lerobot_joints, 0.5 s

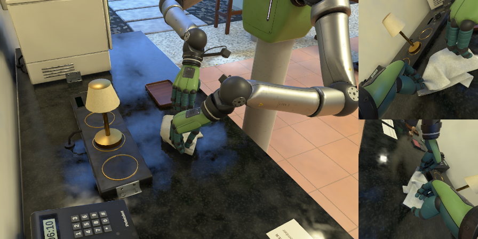R joints 71 2 -90 85 45 -55 42, 497 210 59, 4 5 -100, 63 77 7, 29, tips 15 25 124, 21 68 125, 4 69 125, -12 70 122, -28 71 109. L joints 26 47 -15 91 65 -65 -20, 587 351 55, 7 -5 -100, -86 51 -8, 0, tips 16 -36 126, 22 -51 126, 5 -51 126, -13 -47 122, -28 -49 109. Camera 869 924 600, -34 -73 -59, -91 42 1
{"right_j1.pos": 70.9, "right_j2.pos": 1.9, "right_j3.pos": -90.1, "right_j4.pos": 85.5, "right_j5.pos": 45.2, "right_j6.pos": -54.8, "right_j7.pos": 42.0, "right_grip.pos": 30, "right_thumb_x.pos": 15.1, "right_thumb_y.pos": 25.1, "right_thumb_z.pos": 124.5, "right_index_x.pos": 20.9, "right_index_y.pos": 68.4, "right_index_z.pos": 125.1, "right_middle_x.pos": 4.0, "right_middle_y.pos": 69.3, "right_middle_z.pos": 125.1, "right_ring_x.pos": -12.4, "right_ring_y.pos": 70.0, "right_ring_z.pos": 121.7, "right_little_x.pos": -27.6, "right_little_y.pos": 71.3, "right_little_z.pos": 109.4, "left_j1.pos": 25.7, "left_j2.pos": 46.6, "left_j3.pos": -15.4, "left_j4.pos": 91.1, "left_j5.pos": 64.5, "left_j6.pos": -65.4, "left_j7.pos": -20.0, "left_grip.pos": 0, "left_thumb_x.pos": 16.4, "left_thumb_y.pos": -36.5, "left_thumb_z.pos": 125.8, "left_index_x.pos": 22.2, "left_index_y.pos": -51.5, "left_index_z.pos": 126.0, "left_middle_x.pos": 4.7, "left_middle_y.pos": -50.6, "left_middle_z.pos": 126.2, "left_ring_x.pos": -12.9, "left_ring_y.pos": -47.5, "left_ring_z.pos": 122.1, "left_little_x.pos": -27.7, "left_little_y.pos": -48.9, "left_little_z.pos": 109.3}

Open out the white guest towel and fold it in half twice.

{"right_j1.pos": 66.8, "right_j2.pos": -0.2, "right_j3.pos": -91.6, "right_j4.pos": 80.9, "right_j5.pos": 40.9, "right_j6.pos": -51.4, "right_j7.pos": 42.6, "right_grip.pos": 30, "right_thumb_x.pos": 15.1, "right_thumb_y.pos": 25.2, "right_thumb_z.pos": 124.5, "right_index_x.pos": 21.0, "right_index_y.pos": 68.4, "right_index_z.pos": 125.1, "right_middle_x.pos": 4.1, "right_middle_y.pos": 69.0, "right_middle_z.pos": 124.9, "right_ring_x.pos": -12.5, "right_ring_y.pos": 70.3, "right_ring_z.pos": 121.8, "right_little_x.pos": -27.5, "right_little_y.pos": 72.0, "right_little_z.pos": 109.4, "left_j1.pos": 25.7, "left_j2.pos": 46.6, "left_j3.pos": -15.3, "left_j4.pos": 91.1, "left_j5.pos": 64.6, "left_j6.pos": -65.4, "left_j7.pos": -20.0, "left_grip.pos": 0, "left_thumb_x.pos": 19.6, "left_thumb_y.pos": -75.9, "left_thumb_z.pos": 105.9, "left_index_x.pos": 18.8, "left_index_y.pos": -31.9, "left_index_z.pos": 116.9, "left_middle_x.pos": 5.4, "left_middle_y.pos": -39.7, "left_middle_z.pos": 119.8, "left_ring_x.pos": -12.8, "left_ring_y.pos": -47.9, "left_ring_z.pos": 121.9, "left_little_x.pos": -27.7, "left_little_y.pos": -48.8, "left_little_z.pos": 109.3}
